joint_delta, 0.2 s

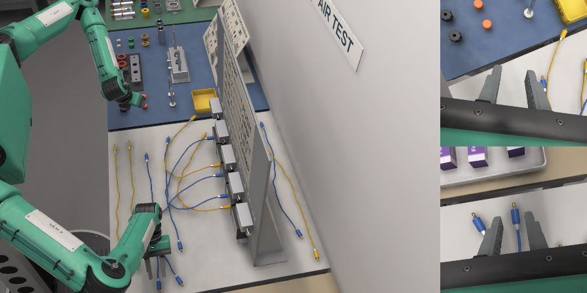R joints 69 43 -115 105 -128 93 -13, 455 -331 60, -1 -57 -82, -100 0 1, 31. L joints 84 55 -118 129 42 -94 141, 459 336 196, 31 48 -82, 84 -54 1, 33. Torso joints 830. Base. Camera 540 -935 1355, 13 64 -76, 98 -19 0

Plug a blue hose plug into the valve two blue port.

R500500500500500500499500 L490527506527512469538502 B500500500
